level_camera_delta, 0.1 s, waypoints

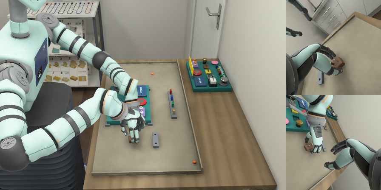R -46 722 780, 0 100 0, 84 0 54, 39, tips 12 14 105, 18 65 106, 4 65 105. L -51 837 864, 0 100 -1, -25 1 97, 41, tips 13 -13 104, 18 -66 105, 3 -66 105. Base. Camera 1670, -1 59 81, 100 1 0

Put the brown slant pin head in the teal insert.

R500499499500501500500t500500500i500500500m500499500 L500502499501499500498t500498500i500502500m500502500 B500501500
